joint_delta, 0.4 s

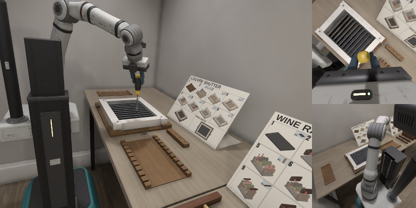R joints 143 19 89 26 77 -108, -296 -386 260, 31 -30 -90, -68 -73 1, 33. Torso joints 429. Base. Camera -1104 -59 445, 83 -45 -32, -45 -89 9

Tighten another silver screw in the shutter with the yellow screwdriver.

R537492510469569346468 B500500500
